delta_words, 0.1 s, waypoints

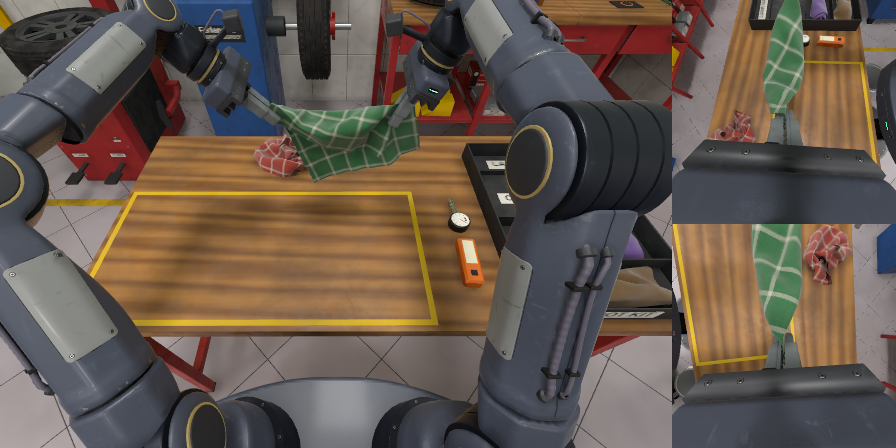R 114 352 531, -37 92 10, 1 -10 99, 3. L -120 346 528, 67 74 8, 0 10 -99, 2. Base. Head 0 52. Camera 617, 0 79 61, 100 0 0

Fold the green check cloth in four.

R right 1 up 2 away 1 tipright 1 open 2 L left 1 down 6 away 3 tipaway 0 close 2 B500500500 E504499
